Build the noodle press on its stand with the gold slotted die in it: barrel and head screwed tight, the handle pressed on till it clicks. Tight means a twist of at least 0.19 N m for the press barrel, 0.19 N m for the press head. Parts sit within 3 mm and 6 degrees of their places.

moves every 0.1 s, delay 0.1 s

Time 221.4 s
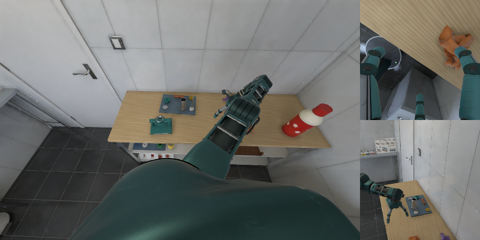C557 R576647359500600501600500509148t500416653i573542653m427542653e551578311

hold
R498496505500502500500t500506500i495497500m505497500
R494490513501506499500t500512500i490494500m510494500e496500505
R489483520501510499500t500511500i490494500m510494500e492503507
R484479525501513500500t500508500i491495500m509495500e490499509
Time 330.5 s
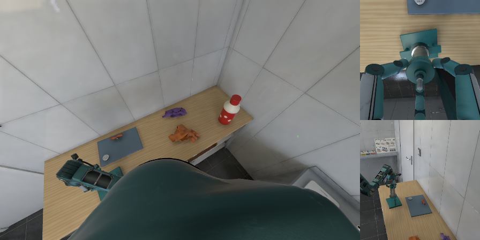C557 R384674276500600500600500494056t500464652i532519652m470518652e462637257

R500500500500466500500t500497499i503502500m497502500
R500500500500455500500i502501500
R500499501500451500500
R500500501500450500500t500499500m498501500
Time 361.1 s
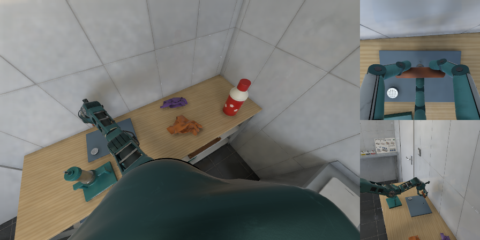C557 R373661357486595527599516497035t500470650i526515651m484509650e447609295

R500481500e500478500
R500487500e500481500
hold
hold
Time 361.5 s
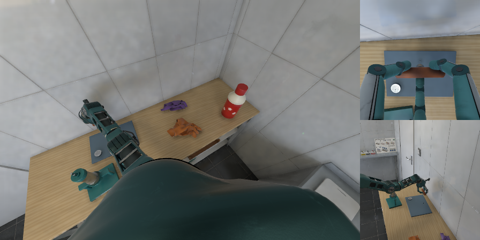C557 R373663357486595527599516497035t500470650i526515651m484509650e447609296

hold
hold
hold
R502494491500498500500
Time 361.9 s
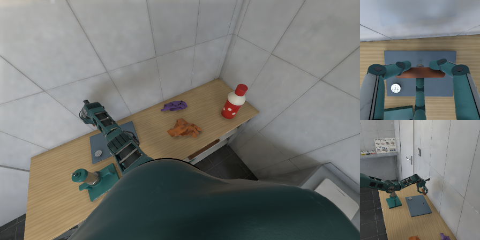C557 R373663357486595527599516497035t500470650i526515651m484509650e447609295

R503489480500496500500
R505484468500493499500
R506479460500491499500
R506476455500490500500
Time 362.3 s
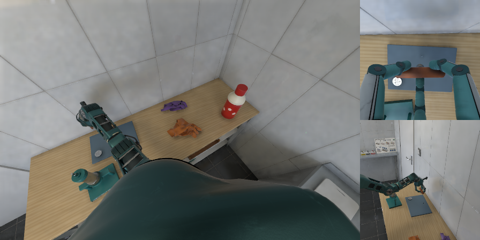C557 R375659349484595527599515503035t500470650i526515651m484509650e449616290

R506476453500490500500
R506476452499490499500
R506476452499489499500
R506477453499488500500
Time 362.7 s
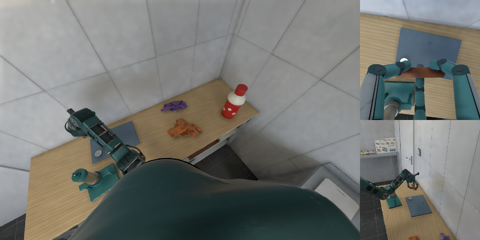C557 R377648329480595525597515518035t500470650i526515651m484509650e453624282

R506477452499489500500
R506477452499489499500
R506477452500488499500
R506478452500488499500
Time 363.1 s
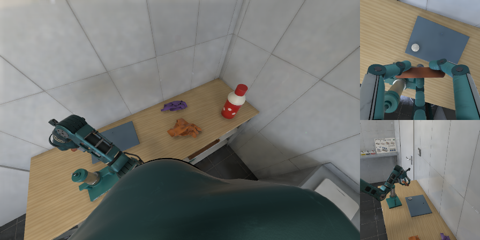C557 R380638308476595521593516534035t500470650i526515651m484509650e453628275

R506478451499488499500
R505480453499488499500
R505483456499488500500
R504490464499490500500
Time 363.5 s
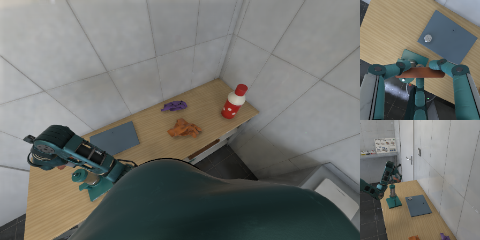C557 R383629287473595517585515550035t500470650i526515651m484509650e450628269

R503497475499493499500
R501500487
hold
hold
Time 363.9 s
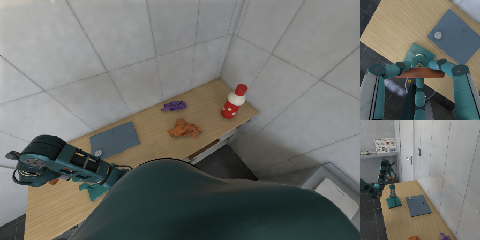C557 R384626276472595513579515559035t500470650i526515651m484509650e449628265

hold
R499503501499500498500
R499508501498500496500
R499511501497500496500
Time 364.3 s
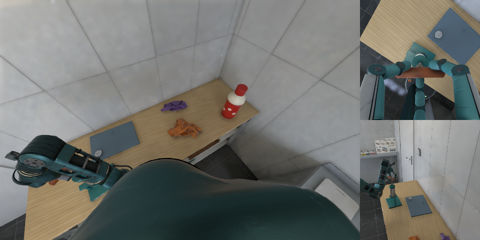C557 R384627276473596512579514559035t500470650i526515651m484509650e449628265

R499511500498500497500
R500510500
R500508500
hold
